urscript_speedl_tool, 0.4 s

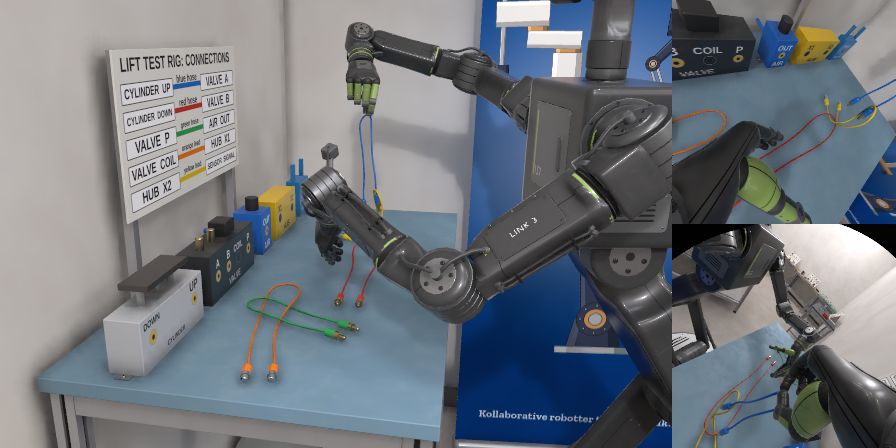R 75 175 1452, -3 98 -18, 9 -18 -98, 0, tips 18 39 107, 19 52 109, 7 45 63, -10 43 56, -22 42 51. L 45 384 1187, 71 51 49, 71 -48 -52, 96, tips 15 12 123, 21 -106 124, 4 -106 125, -13 -107 122, -28 -104 102. Base. Camera 487, 0 29 96, 100 0 0

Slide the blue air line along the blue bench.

speedl(in_tool([0.000, 0.000, 0.000, 0.00, 0.00, 0.00]), a=5) # right
rq_move(255) # right
set_thumb([0.000, 0.000, 0.000]) # right
set_index([0.000, 0.000, 0.000]) # right
set_middle([0.000, 0.000, 0.000]) # right
set_ring([0.000, 0.000, 0.000]) # right
set_little([0.000, 0.000, 0.000]) # right
speedl(in_tool([0.000, 0.000, 0.000, 0.00, 0.00, 0.00]), a=5) # left
rq_move(0) # left
set_thumb([0.000, 0.000, 0.000]) # left
set_index([0.000, 0.000, 0.000]) # left
set_middle([0.000, 0.000, 0.000]) # left
set_ring([0.000, 0.000, 0.000]) # left
set_little([0.000, 0.000, 0.000]) # left
set_base([0.000, 0.000, 0.000])
